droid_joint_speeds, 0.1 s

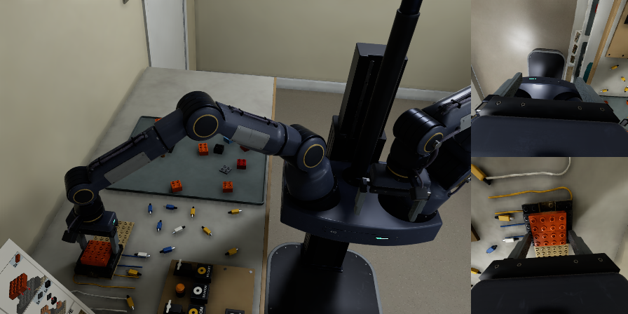R joints 53 43 -11 53 -3 67 -60, 345 -709 51, 0 0 -100, 1 -100 0, 77. L joints -42 20 10 100 -16 77 58, 308 -21 264, 0 0 -100, 0 -100 0, 110. Torso joints 480. Base. Camera 945 -304 906, -77 -7 -64, -12 99 4

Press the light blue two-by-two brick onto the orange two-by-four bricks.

[-0.04, -0.10, -0.01, -0.03, -0.01, 0.13, 0.01, 0.30, 0.00, 0.00, 0.00, 0.00, 0.00, 0.00, 0.00, 0.00, 0.000, 0.000, 0.000, 0.00]
